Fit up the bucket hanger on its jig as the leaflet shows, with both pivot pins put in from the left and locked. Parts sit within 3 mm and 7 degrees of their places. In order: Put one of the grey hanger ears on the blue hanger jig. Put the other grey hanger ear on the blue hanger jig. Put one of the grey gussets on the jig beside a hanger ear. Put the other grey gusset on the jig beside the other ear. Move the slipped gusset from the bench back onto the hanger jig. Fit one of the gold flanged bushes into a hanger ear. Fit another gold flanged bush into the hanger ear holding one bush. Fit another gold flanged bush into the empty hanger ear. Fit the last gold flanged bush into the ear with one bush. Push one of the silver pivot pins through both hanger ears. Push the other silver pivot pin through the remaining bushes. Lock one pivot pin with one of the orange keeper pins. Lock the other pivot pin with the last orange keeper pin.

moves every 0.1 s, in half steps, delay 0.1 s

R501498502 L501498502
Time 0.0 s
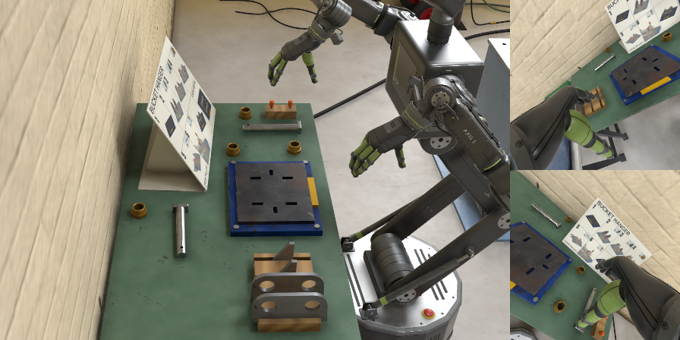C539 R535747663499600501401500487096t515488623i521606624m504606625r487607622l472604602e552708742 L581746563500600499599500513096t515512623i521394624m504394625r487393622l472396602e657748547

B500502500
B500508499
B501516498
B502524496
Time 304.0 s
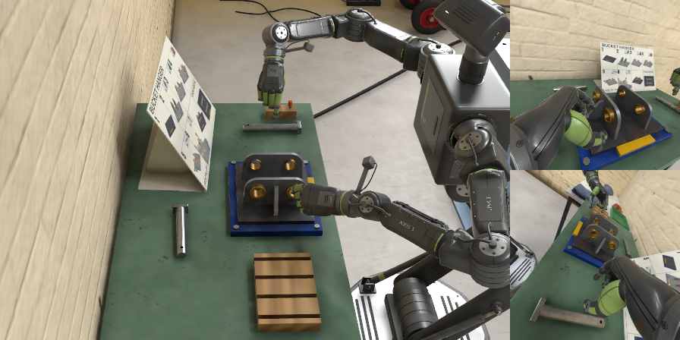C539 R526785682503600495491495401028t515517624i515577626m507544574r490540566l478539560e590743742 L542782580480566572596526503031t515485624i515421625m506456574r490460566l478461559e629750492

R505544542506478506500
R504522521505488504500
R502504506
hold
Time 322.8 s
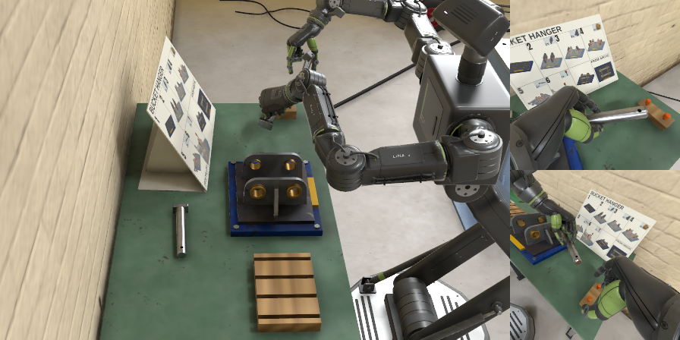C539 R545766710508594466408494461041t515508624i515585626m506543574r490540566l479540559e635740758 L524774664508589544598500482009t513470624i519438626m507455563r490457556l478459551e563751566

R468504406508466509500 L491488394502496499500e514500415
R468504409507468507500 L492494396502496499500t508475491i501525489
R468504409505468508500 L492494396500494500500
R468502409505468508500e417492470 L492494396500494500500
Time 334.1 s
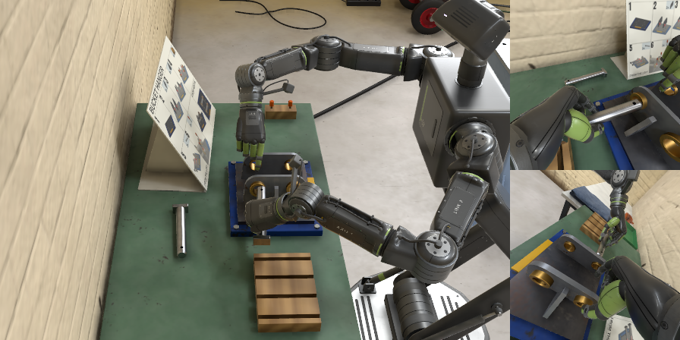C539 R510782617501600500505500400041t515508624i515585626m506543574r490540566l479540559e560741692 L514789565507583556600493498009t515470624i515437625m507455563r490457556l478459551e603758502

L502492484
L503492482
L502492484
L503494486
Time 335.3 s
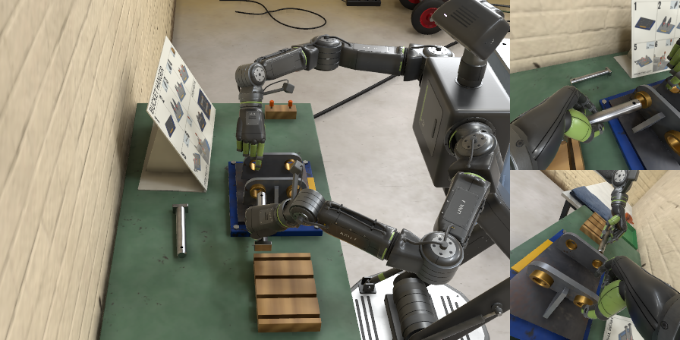C539 R510782617501600500505500400041t515508624i515585626m506543574r490540566l479540559e560741692 L514789560507583556600493498009t516470624i515437625m507455563r490457556l478459551e605758501

L497492502
L498490504
L498490504
hold
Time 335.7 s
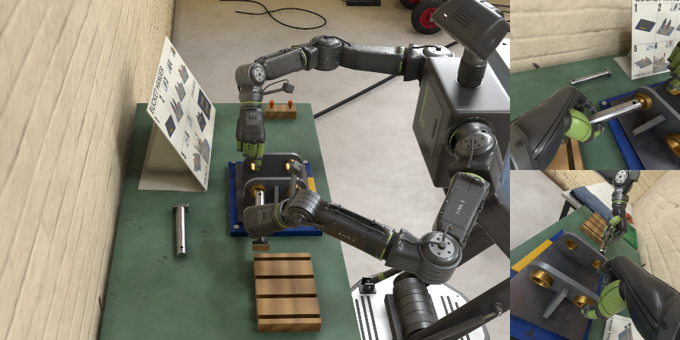C539 R510782617501600500505500400041t515508624i515585626m506543574r490540566l479540559e560741692 L513789560507582557600493498009t516470624i515437625m507455563r490457556l478459551e604758501

hold
hold
hold
L504494502
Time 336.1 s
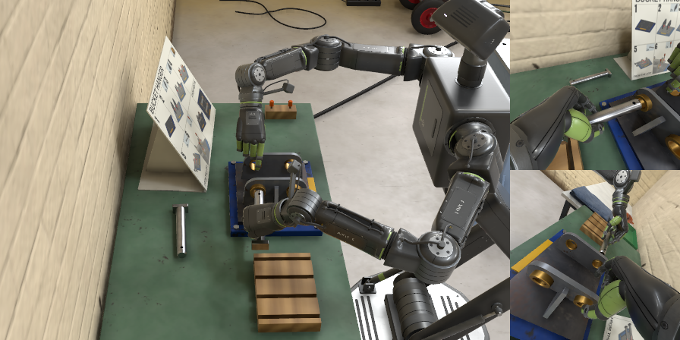C539 R510782617501600500505500400041t515508624i515585626m506543574r490540566l479540559e560741692 L512788560507582557600493498009t516470624i515437625m507455563r490457556l478459551e604758501

L503496505501502497500
L503496508502502496500
L502494511
L502494511
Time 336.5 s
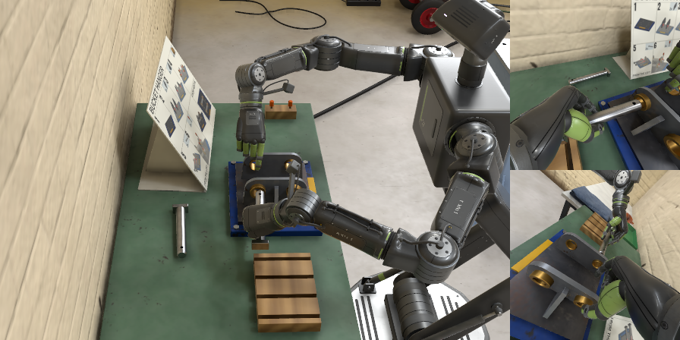C539 R510782617501600500505500400041t515508624i515585626m506543574r490540566l479540559e560741692 L513789561509582557600491497009t516470624i515437625m507455563r490457556l478459551e603758502

L501492513
L501492513
L503492515
L501494513
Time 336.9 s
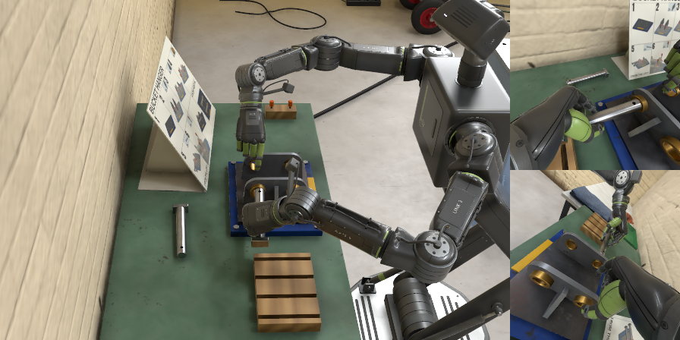C539 R510782617501600500505500400041t515508624i515585626m506543574r490540566l479540559e560741692 L512789563509581557600491497009t516470624i515437625m507455563r490457556l478459551e602758502

L501492513
L503492512
L503492512
L503494515
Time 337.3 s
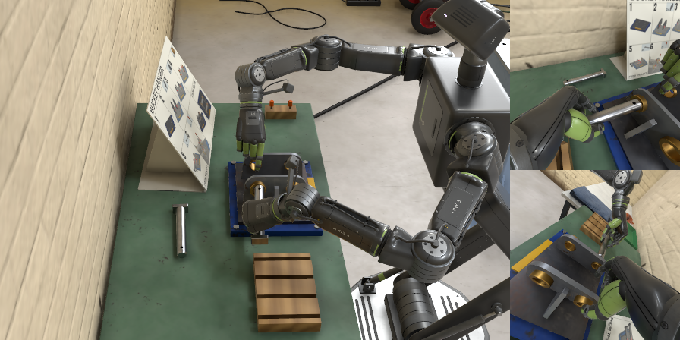C539 R510782617501600500505500400041t515508624i515585626m506543574r490540566l479540559e560741692 L512789566509582557600491497009t515470624i515437625m507455563r490457556l478459551e601759503

L503492519t507475491
L503492501500500500500
hold
hold
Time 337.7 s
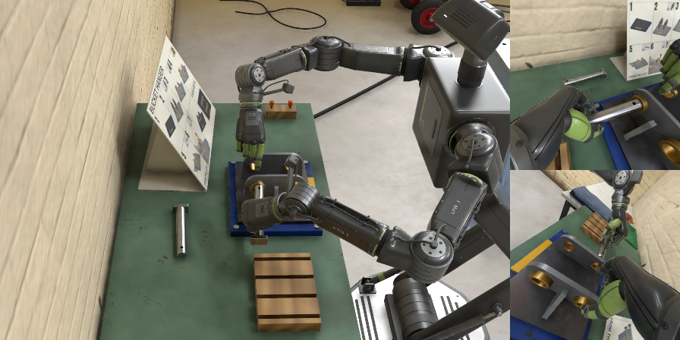C539 R510782617501600500505500400042t515508624i515585626m506543574r490540566l479540559e560741692 L512789566509582557600491498009t515470624i515437625m507455563r490457556l478459551e601759503

hold
hold
hold
L504494500
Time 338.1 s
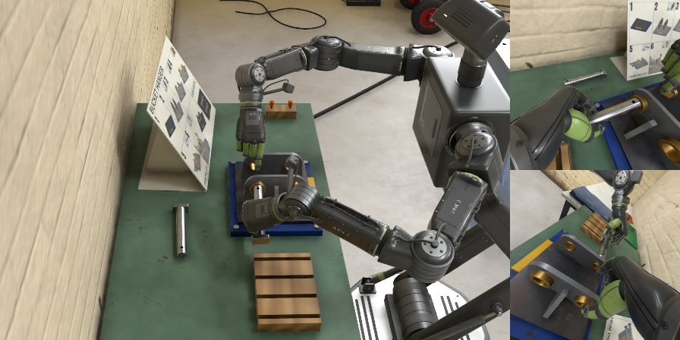C539 R510782617501600500505500400042t515508624i515585626m506543574r490540566l479540559e560741692 L512789566509582557600491498009t516470624i515437625m507455563r490457556l478459551e601759503

L504494495
L503492491
L503492486
L502494484t503475491
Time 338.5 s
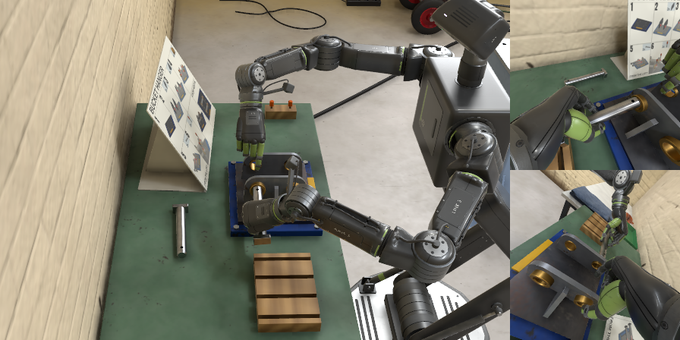C539 R510782617501600500505499400042t515508624i515585626m506543574r490540566l479540559e560741692 L512789565509582557600491497009t518470624i515437625m507455563r490457556l478459551e602759503

L503494486
L502492489
L502492489
L502492489
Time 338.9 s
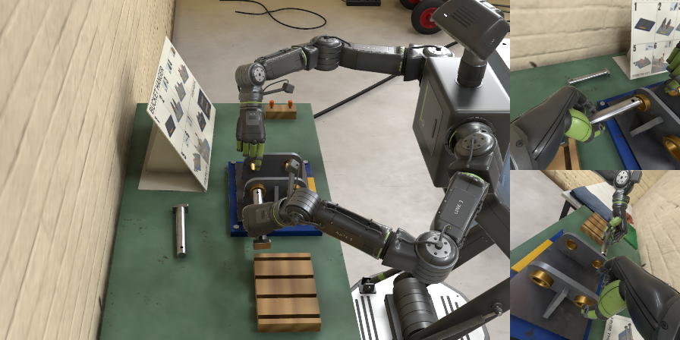C539 R510782617501600500505500400042t515508624i515585626m506543574r490540566l479540559e560741692 L512789561509582557600491497009t517470624i515437625m507455563r490457556l478459551e603759502

L503494491
hold
L502492499
hold
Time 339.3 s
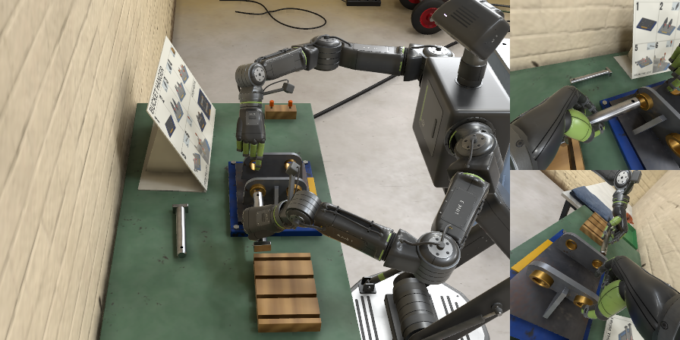C539 R510782617501600500505500400042t515508624i515585626m506543574r490540566l479540559e560741692 L513789560509581557600491497009t517470624i515437625m507455563r490457556l478459551e604758502

hold
hold
L504494502
L505494504500502500500t502475491i504526490
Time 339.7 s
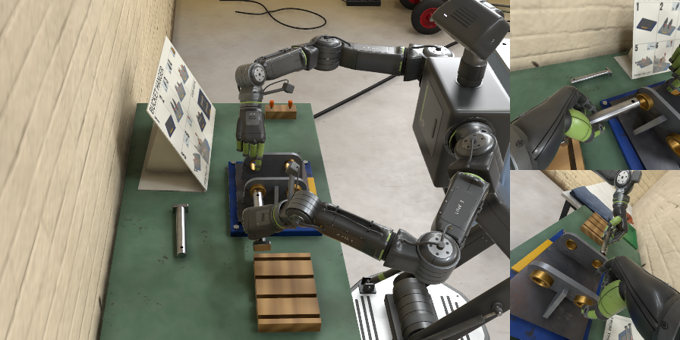C539 R510782617501600500505500400042t515508624i515585626m506543574r490540566l479540559e560741692 L512789559509582557600491497009t517470624i515437625m507455563r490457556l478459551e603758502

L507492503499504498500
L506492506
L504492502500502500500t507474490i490524488
Lt518478492i489523488
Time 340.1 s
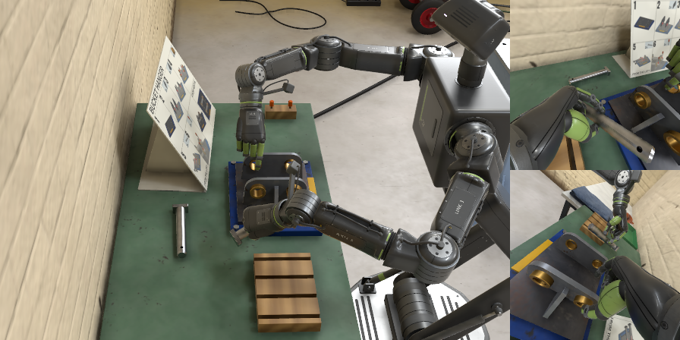C539 R510782617501600500505500400042t515508624i515585626m506543574r490540566l479540559e560741692 L513789560511582557599490495000t505464622i531443625m507455563r490457556l478459551e603758502

Lt513479493i492522491
Li501527489
Lt502472490i504528488
Lt498472489i506530486
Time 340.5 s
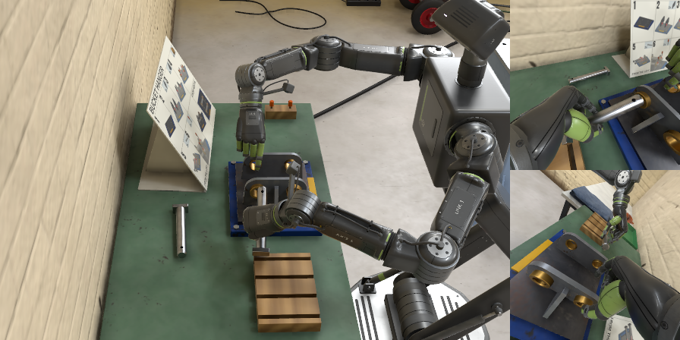C539 R510782617501600500505500400042t515508624i515585626m506543574r490540566l479540559e560741692 L513789560511582557599490495009t512470625i515437626m507455563r490457556l478459551e603758502

hold
Lt504474491i503529487
hold
L503494501501500502500
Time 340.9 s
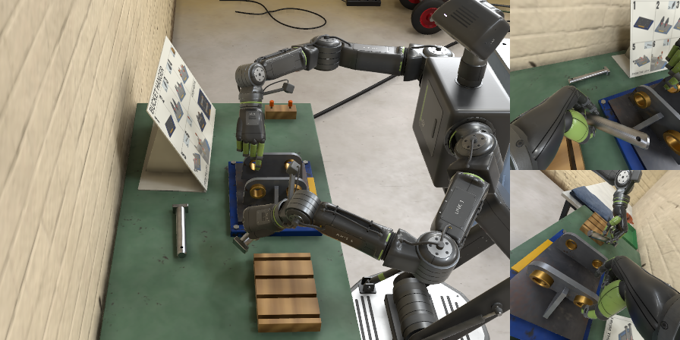C539 R510782617501600500505500400042t515508624i515585626m506543574r490540566l479540559e560741692 L513789560511582557599490495004t497467621i518442625m507455563r490457556l478459551e603758502

L503494501503500501500t514477494i501522490
L502494499507500500500
L501494497510502501500t522477494
L502494496512502500500
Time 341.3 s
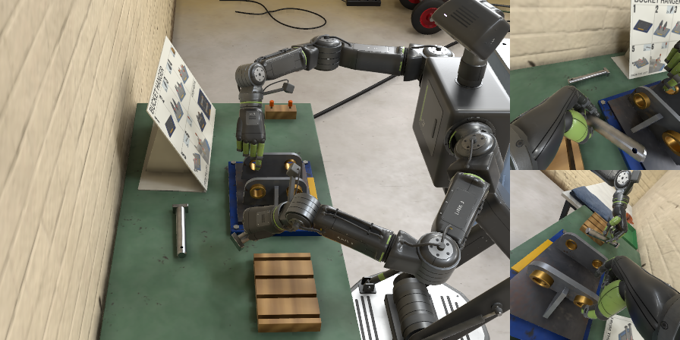C539 R510782617501600500505500400042t515508624i515585626m506543574r490540566l479540559e560741692 L513789560511579560599491494003t493467621i516443625m507455563r490457556l478459551e604759502

L502494496512502500500
L501494494513502501500
L501496494513502501500t517474492
L502496496512500500500
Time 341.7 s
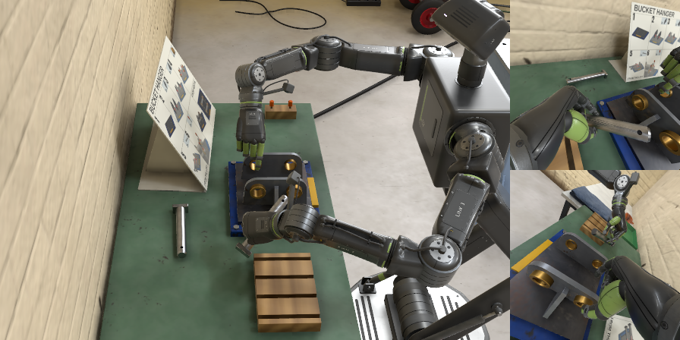C539 R510782617501600500505500400042t515508624i515585626m506543574r490540566l479540559e560741692 L513789559512573567599492492007t499470623i516442625m507455563r490457556l478459551e605761501

L501494497512500500500t513473492
hold
L503494501504502500500t512473492i505524489
hold
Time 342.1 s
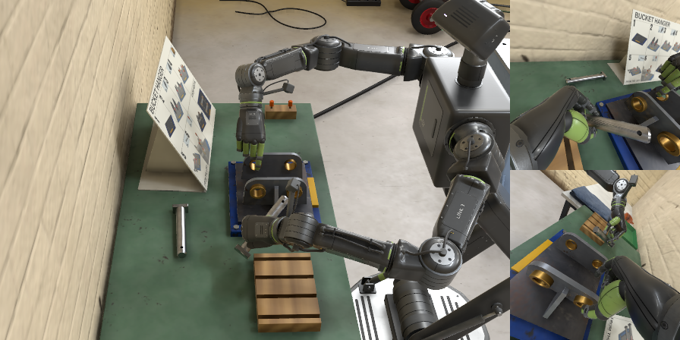C539 R510782617501600500505500400042t515508624i515585626m506543574r490540566l479540559e560741692 L513789558512568572599492491006t498470622i516442625m507455563r490457556l478459551e605762502

L503494501
Lt512474493
hold
hold
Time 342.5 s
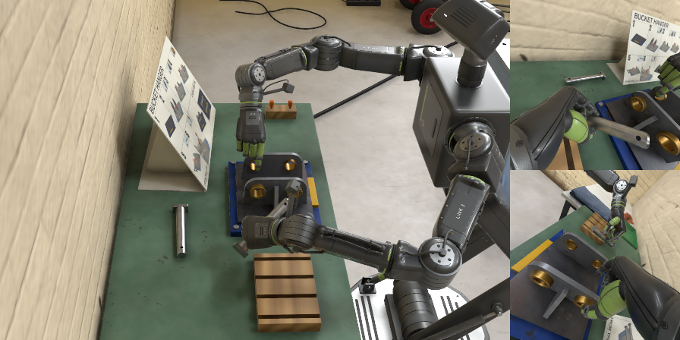C539 R510782617501600500505500400042t515508624i515585626m506543574r490540566l479540559e560741692 L513789558513567573599492490005t496469622i516442625m507455563r490457556l478459551e605763502

L491492494495496503500
L480492487489492509500
L468490480486488511500
L462490477484486513500
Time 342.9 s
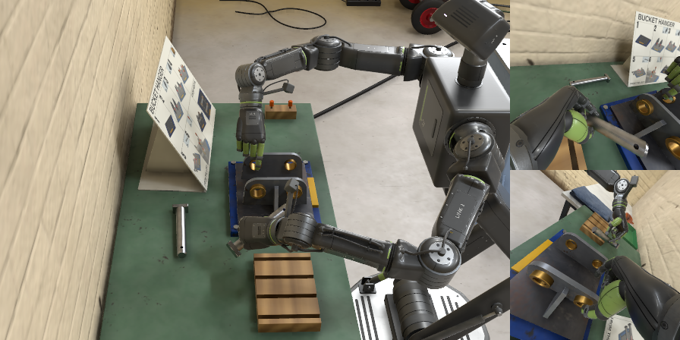C539 R510782617501600500505500400042t515508624i515585626m506543574r490540566l479540559e560741692 L509789556507571570600496494004t494468621i516444625m507455563r490457556l478459551e605762502

L460492476483486514500
L463498476481486512500t514476494
L466504477485488510500
L467506478488490510500
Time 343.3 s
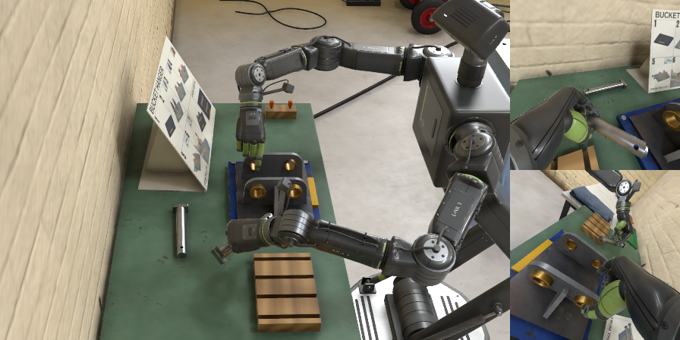C539 R510782617501600500505500400042t515508624i515585626m506543574r490540566l479540559e560741692 L500790550493579560600505505003t493468621i516444625m507455563r490457556l478459551e602761503

L469512482489492509500e483500511
L472514482488492508500
L475516483490492506500
L476518485493492507500t525475495i504519491
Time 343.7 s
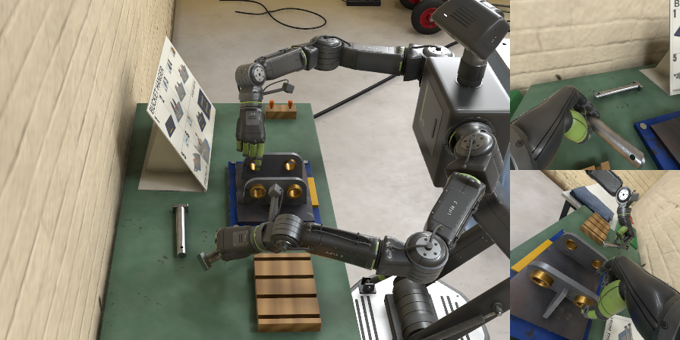C539 R510782617501600500505500400042t515508624i515585626m506543574r490540566l479540559e560741692 L492794545485583553599511510002t491467620i516446624m507455563r490457556l478459551e599762505

L476518485493494507500
L477516486492494505500
L481512489492494505500
L486508490493496504500t519473492
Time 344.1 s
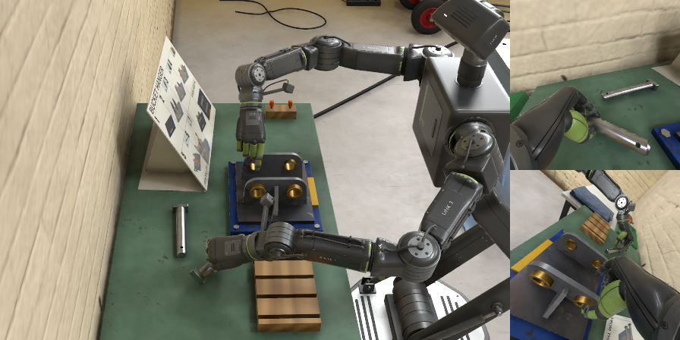C539 R510782617501600500505500400042t515508624i515585626m506543574r490540566l479540559e560741692 L486800541479585548598516514005t496470622i516444625m507455563r490457556l478459551e596764508

L494502494
Lt514472492
hold
hold
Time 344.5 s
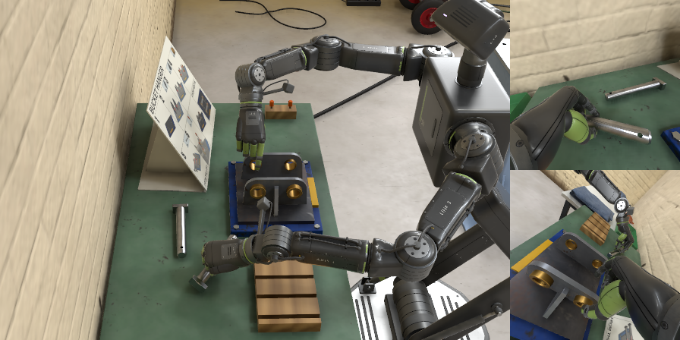C539 R510782617501600500505500400042t515508624i515585626m506543574r490540566l479540559e560741692 L484801540477586546597517515007t498471623i516444625m507455563r490457556l478459551e595765509

Lt513472492
hold
L504494502
L504498502
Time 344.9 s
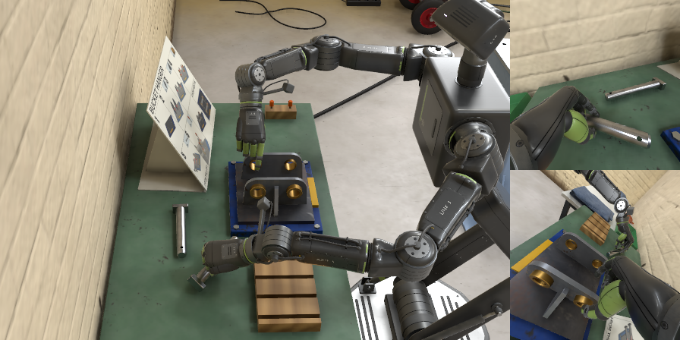C539 R510782617501600500505500400042t515508624i515585626m506543574r490540566l479540559e560741692 L484801540477586546597518515006t496470622i516444625m507455563r490457556l478459551e595765509

L503500501t513473492i504522489
L503502501
L502502503
L502502503t513475493i502520490
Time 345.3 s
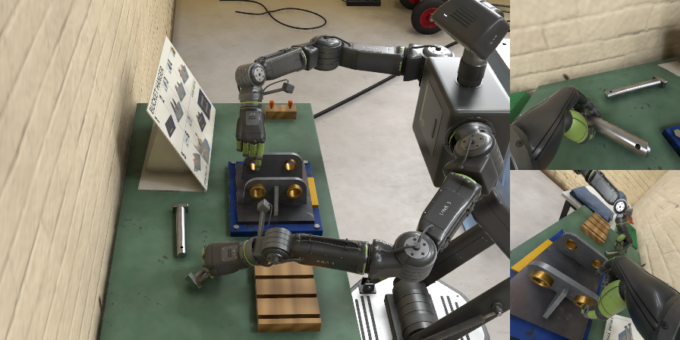C539 R510782617501600500505500400042t515508624i515585626m506543574r490540566l479540559e560741692 L484803540478586546597517515003t494469621i519446624m507455563r490457556l478459551e595766509

L504502502
L504502502
L503506501
L503492501
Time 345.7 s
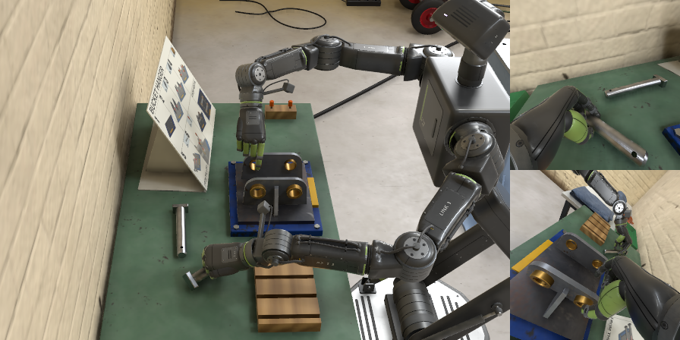C539 R511782617501600499505499400042t515508624i515585626m506543574r490540566l479540559e560741692 L484804540477586546597518515002t493468620i518446624m507455563r490457556l478459551e595766510

hold
hold
hold
hold
hold
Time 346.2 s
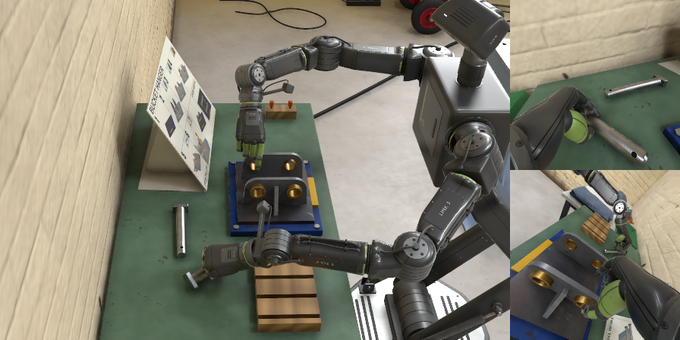C539 R510782617501600500505500400042t515508624i515585626m506543574r490540566l479540559e560741692 L484804540478586546597517515002t493468620i518446624m507455563r490457556l478459551e595766510

L504494502
L504496502
L504498502
L504502502
L503504501
L503492501
hold
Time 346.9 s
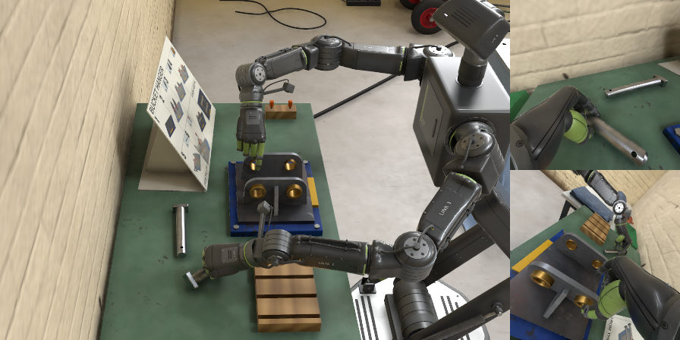C539 R511782617501600499505499400042t515508624i515585626m506543574r490540566l479540559e560741692 L484804540477586546597518515002t493467620i518446624m507455563r490457556l478459551e595766510

hold
hold
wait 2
L502496503t511484497i501513494
Lt503495500i500504499
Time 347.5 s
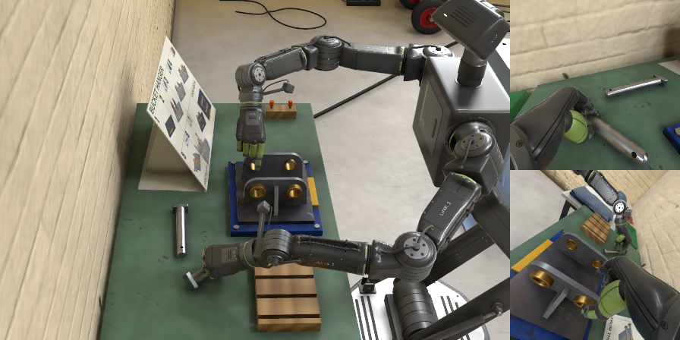C539 R510782617501600500505500400042t515508624i515585626m506543574r490540566l479540559e560741692 L484804540478586546597517515002t493467620i518446624m507455563r490457556l478459551e595766510

Lt500501500i500499500
Lt501503500i500497500
Lt503505501i500495500m500500501
Lt514518503i499480500m500501505r500500503l500501504
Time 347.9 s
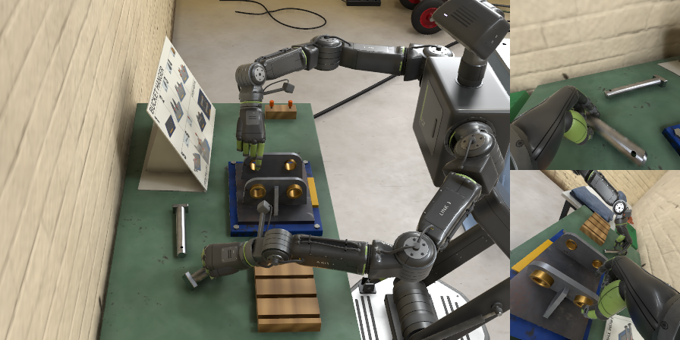C539 R510782617501600500505499400042t515508624i515585626m506543574r490540566l479540559e560741692 L484804540477586546597518515005t491469620i518443625m507455563r490457556l478459551e595766510

Lt516520503i498471499m500502507r500501504l500501503
Lt516515503i498479500m500502508r500504505l500502506
Lt510506501i498492500m500500506r500502505
L502498503t506501501i499501501r500500504l501501504
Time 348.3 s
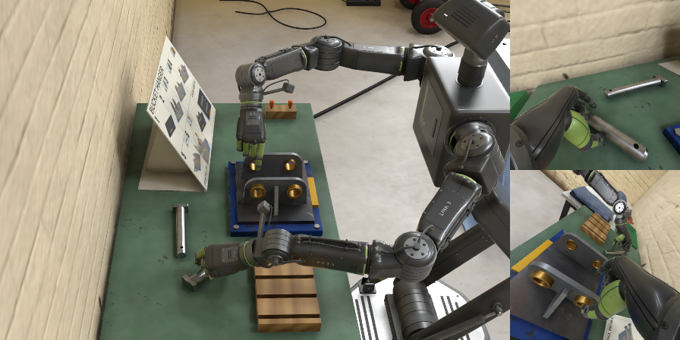C539 R510782617501600500505500400042t515508624i515585626m506543574r490540566l479540559e560741692 L484804540477586546597518515036t508488623i516417624m507457570r490459560l478460555e595766510

Lt505499501m499499502r500499503
Lt505498501r500500502
Lt506498500m500500501l500500501
Lt505498500r500501501
